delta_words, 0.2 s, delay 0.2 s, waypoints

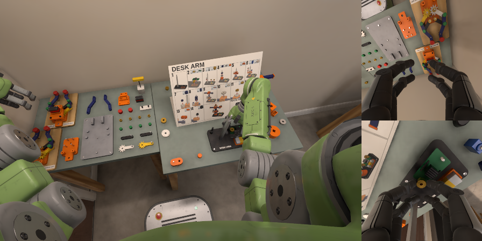R 235 737 358, -16 97 -20, 78 0 -63, 19, tips 19 -18 147, 18 17 147, -18 12 147, -18 -11 147. L -579 529 376, 3 99 16, -99 0 16, 30, tips 18 23 147, 18 -23 146, -18 -22 146, -18 23 147. Base. Camera 783, 0 87 49, 100 0 0

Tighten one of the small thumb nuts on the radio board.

R away 2 cw 4 open 1t500500500i500501501m500492500r500508500 L near 1 open 1t500500500i500499500m500500500r500500500 B500500500
